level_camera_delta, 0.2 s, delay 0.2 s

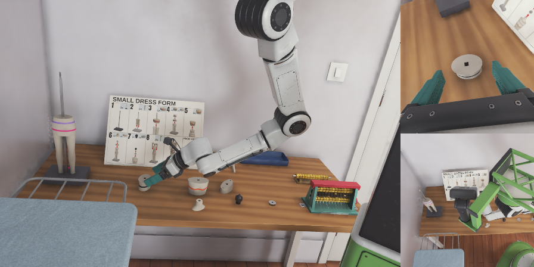R -118 629 1048, -76 64 12, 16 0 99, 91. Base. Camera 683, 4 38 92, 99 -10 0

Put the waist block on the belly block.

R476529504500501500500 B500500500
